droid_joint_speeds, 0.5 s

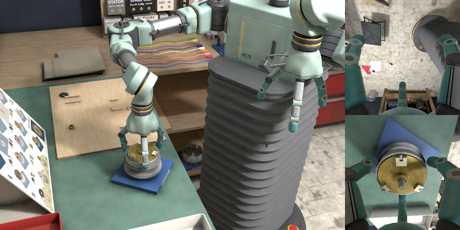R joints 86 24 -93 90 -127 103 100, 532 -101 864, 0 0 -100, -39 92 0, 104, tips 0 -60 147, 51 30 147, -53 30 146. L joints 128 53 -99 111 -106 127 -76, 401 273 1133, 0 0 -100, 0 -100 0, 142, tips 0 82 147, 71 -41 147, -71 -41 147. Torso joints 329. Base. Camera 1159 589 1601, -62 -57 -54, -68 73 2

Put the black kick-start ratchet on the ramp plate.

[0.01, 0.00, 0.00, 0.00, 0.00, 0.00, 0.00, 0.20, 0.000, 0.000, 0.000, 0.000, 0.000, 0.000, -0.002, 0.001, 0.000, 0.00, 0.00, 0.00, 0.00, 0.00, 0.00, 0.00, 0.00, 0.000, 0.000, 0.000, 0.000, 0.000, 0.000, 0.000, 0.000, 0.000, 0.000, 0.000, 0.000, 0.000]
